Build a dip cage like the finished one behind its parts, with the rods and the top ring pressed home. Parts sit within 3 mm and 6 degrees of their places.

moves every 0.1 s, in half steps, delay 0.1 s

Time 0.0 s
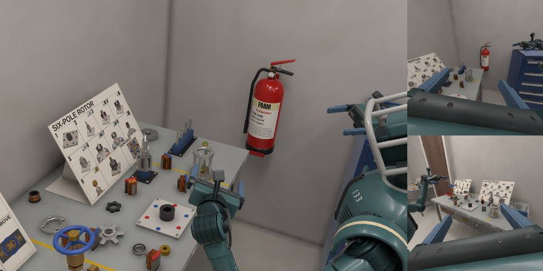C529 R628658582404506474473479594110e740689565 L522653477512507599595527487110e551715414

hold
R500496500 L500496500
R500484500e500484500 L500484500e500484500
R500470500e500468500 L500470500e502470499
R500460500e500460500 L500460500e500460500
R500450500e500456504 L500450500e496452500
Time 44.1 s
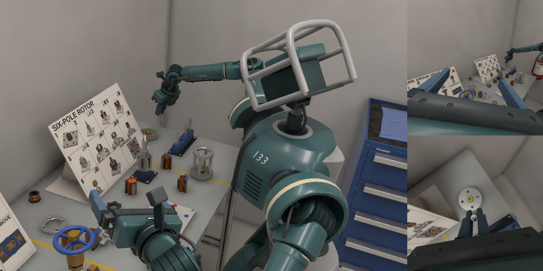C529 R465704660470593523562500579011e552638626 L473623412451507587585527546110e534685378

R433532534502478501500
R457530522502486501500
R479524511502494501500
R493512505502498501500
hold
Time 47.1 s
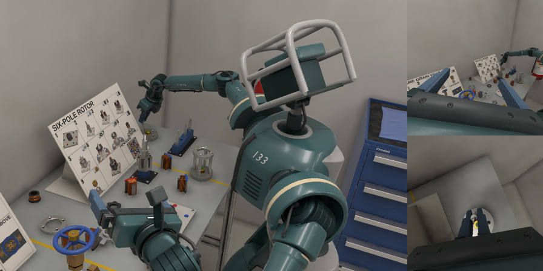C529 R451717666466592520552500586011e536650624 L473622413451507587585527546110e534685378

R501500498
hold
hold
hold
hold
hold
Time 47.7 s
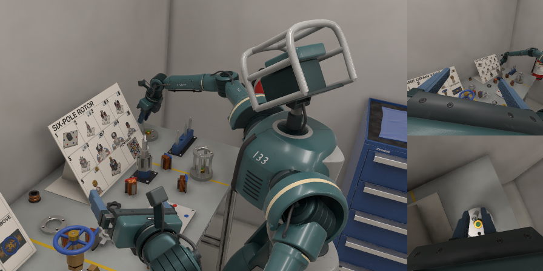C529 R451717666467592519552501586026e536650624 L473623412451507587585527546110e534685378

R500488500
R500472500
R500454500
R503444500500502500508
R522446495501506498500
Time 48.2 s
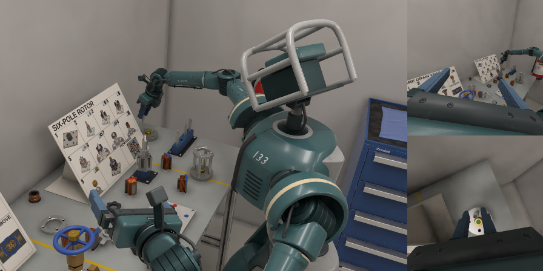C529 R451708666467592520552501585028e538648624 L473623412451507587585527546110e534685378

R543454488501512498500
R569464483500522500500e572460509
R589476478498530499500
R595484476498534499500
R597490474498534499500
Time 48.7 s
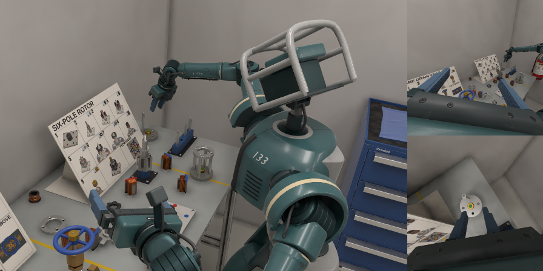C529 R471699661473592527570500571034e557636625 L473623412451507587585527546110e534685378

R597496474498534499500e575458485
R597502474498534499500e570464482
R590510477498528499500e562468480
R580518479498522499500e552474480
R552522485498516499500
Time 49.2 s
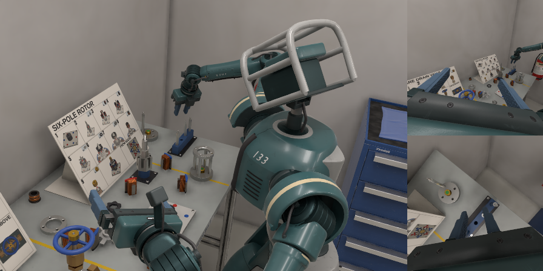C529 R496700654481593533587500549034e576626620 L473623412451507587585527546110e534685378

R528522494
R510514497498502499500
hold
hold
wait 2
R494512508500500500494
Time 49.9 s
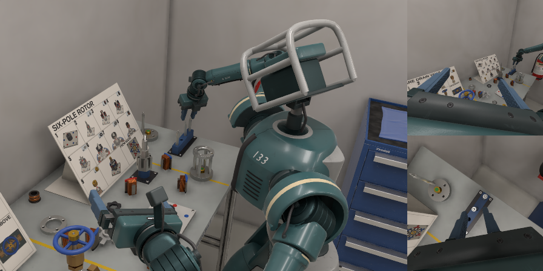C529 R500703653483593533589500546034e577625619 L473623412451507587585527546110e534685378

R492526514
R493548512
R495562506
R498556503
R499536502
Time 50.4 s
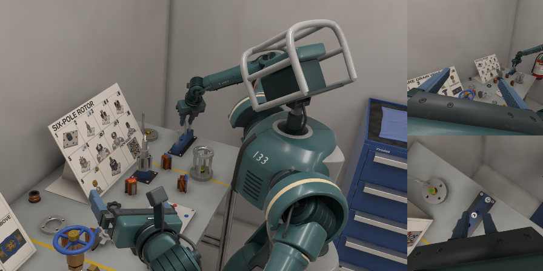C529 R498715656483593533589500546028e571628622 L473623412451507587585527546110e534685378

R500516500
hold
hold
R500500500500500500472
hold
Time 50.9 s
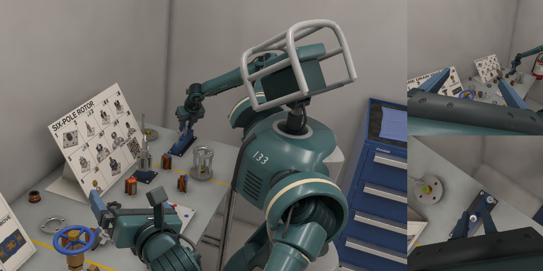C529 R498718656483593533589500546026e570629622 L473623412451507587585527546110e534685378

hold
hold
hold
hold
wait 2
R500488500
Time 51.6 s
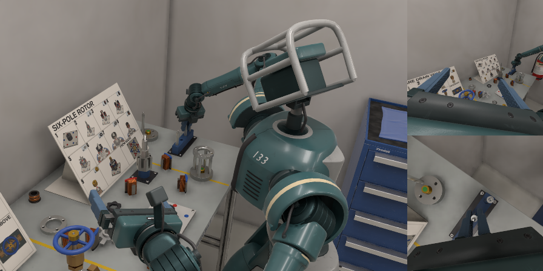C529 R498718656483593533589500546011e570629622 L473623412451507587585527546110e534685378

R500472500
R500450500e521494493
R497434500
R486440499500494500500
R468456498500486500500
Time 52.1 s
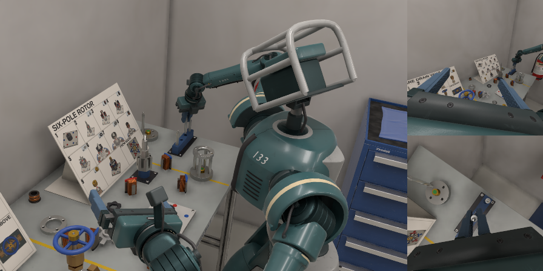C529 R497705656483593533588500548011e574627621 L473623412451507587585527546110e534685378

R446474501500476500500
R432488500500468500500
R428498497500466500500
R433502498500466500500
R436506498500464500500
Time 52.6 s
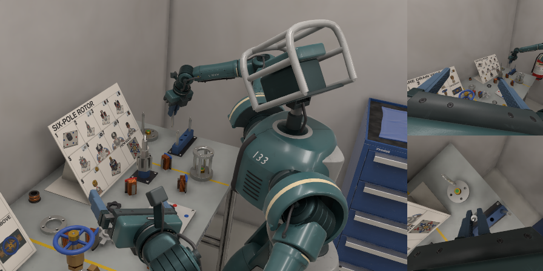C529 R479701655475593526571499570011e564632624 L473623412451507587585527546110e534685378

R438510497500464500500
R438512497502466501500
R436516498500466503500
R436524498499466502500
R438530497500468500500
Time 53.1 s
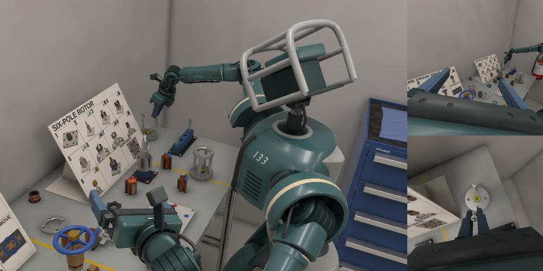C529 R462706655467593516543500590011e551640626 L473623412451507587585527546110e534685378

R458530498500478500500
R478526498502488501500
R493514499
hold
hold
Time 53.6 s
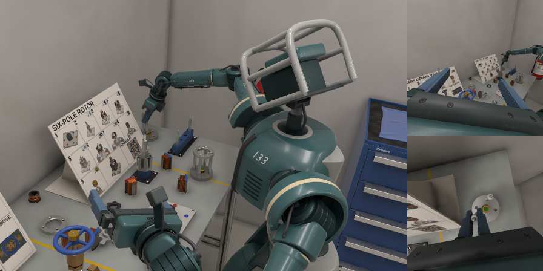C529 R456711654465593513533499594011e545644626 L473623412451507587585527546110e534685378

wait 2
R492502504
R483504505
R483512505
R489520504500500503500
R496522502
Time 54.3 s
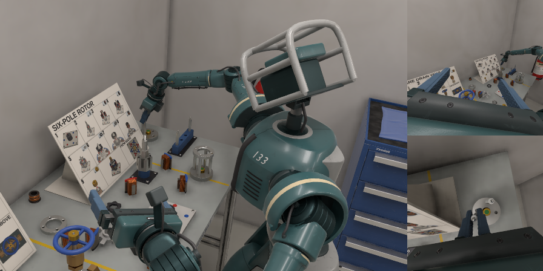C529 R453713655465593513533500594011e541646625 L473623412451507587585527546110e534685378

R499518502
R500522500
R500528500
R500534500
R500540500
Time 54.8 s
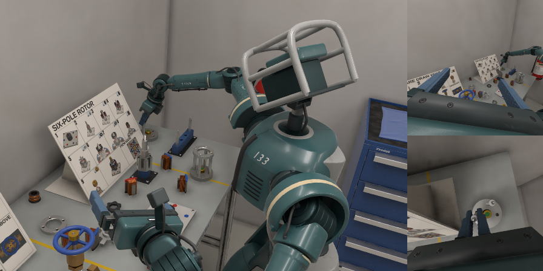C529 R452714656463592513534500594011e541646625 L474623412451506587585527546110e534685378

hold
hold
hold
R504516498
R504498498
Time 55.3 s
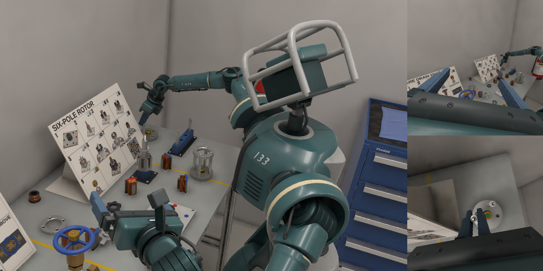C529 R452715656462591514534500594011e541646625 L474623412451506587585527546110e534685378

R503492500
hold
R501496498
hold
hold
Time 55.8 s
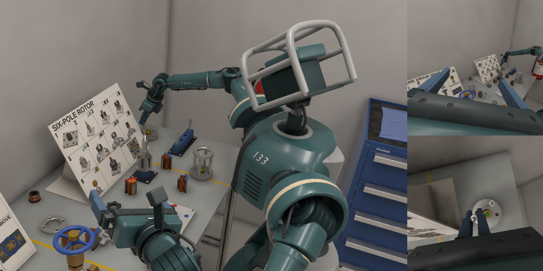C529 R452714656464592513533500594011e541646625 L473623412451507587585527546110e534685378

hold
R497500500502500504500
R497500500503500510500
R498500499504500511500
R500500497503500510500
R498500499502500507500
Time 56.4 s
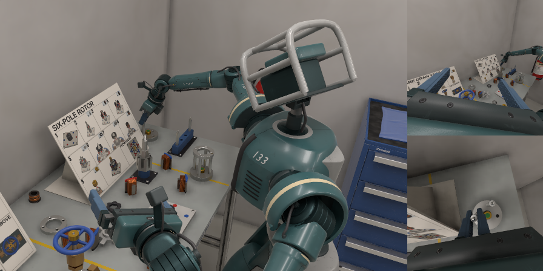C529 R452714655458590515533500594011e544644626 L473623412451507587585527546110e534685378

hold
hold
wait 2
R500506500
R500514503498500499500
R500518503
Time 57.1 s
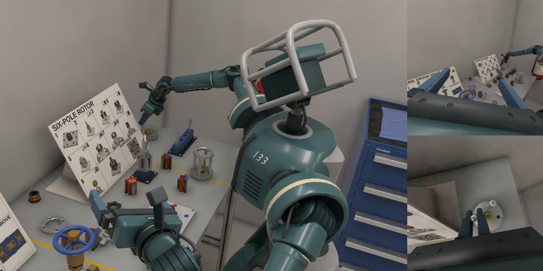C529 R452715655456589515533500594011e544644625 L473623412451507587585527546110e534685378

R500518500
R500518500
R500520500
R500524500
R500530500
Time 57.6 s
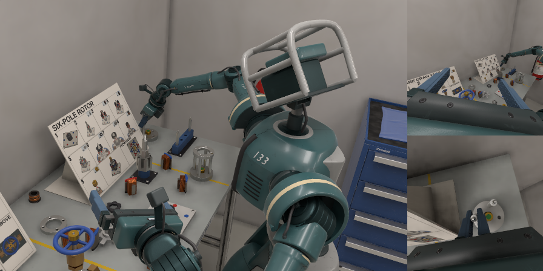C529 R452717656456588515533501594011e543645625 L474623412451506587585527546110e534685378

hold
hold
hold
R500512500
R502498501
R502494501
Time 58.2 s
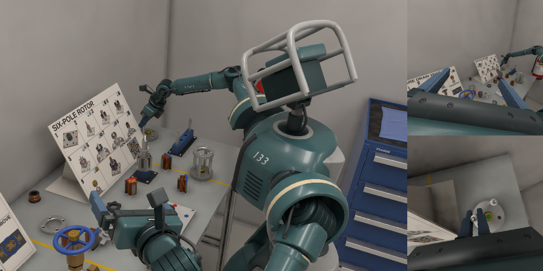C529 R452717656456589515533501594011e544644625 L473623412451507587585527546110e534685378

hold
hold
R500496500501500498515
R500498500
hold
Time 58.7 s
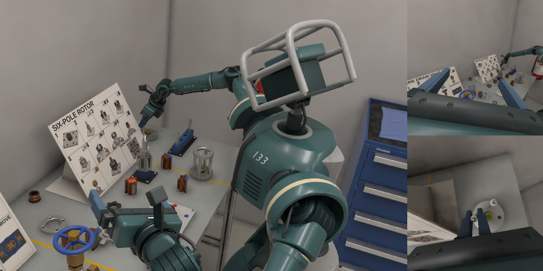C529 R452717656456589515533500594022e544644625 L473622412451507587585527546110e534685378

hold
R501502498500500500500
hold
hold
hold
